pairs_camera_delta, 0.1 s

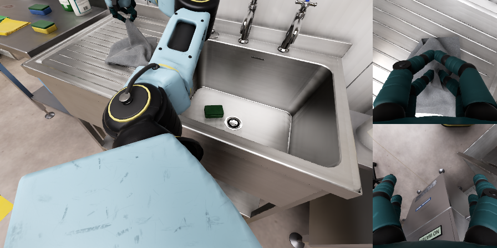R 427 301 109, 0 60 80, -34 -75 56, 112, tips 19 -66 131, 19 66 131, -19 66 131, -19 -66 131. L -226 -417 637, -1 1 100, 100 -2 1, 0, tips 19 5 131, 19 -6 133, -19 -6 133, -19 11 133. Camera 1300, 0 -59 -80

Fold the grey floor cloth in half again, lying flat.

R: position x=+0 y=+0 z=+0 rotation rx=+0.1 ry=+0.0 rz=+0.0 thumb thumb_x=+0 thumb_y=+0 thumb_z=+0 index index_x=+0 index_y=+0 index_z=+0 middle middle_x=+0 middle_y=+0 middle_z=+0 ring ring_x=+0 ring_y=+0 ring_z=+0 | L: position x=-4 y=+7 z=-3 rotation rx=-0.6 ry=-0.3 rz=-0.4 grip=+1 thumb thumb_x=+0 thumb_y=-14 thumb_z=-7 index index_x=+0 index_y=+24 index_z=-14 middle middle_x=+0 middle_y=+25 middle_z=-14 ring ring_x=+0 ring_y=-26 ring_z=-13
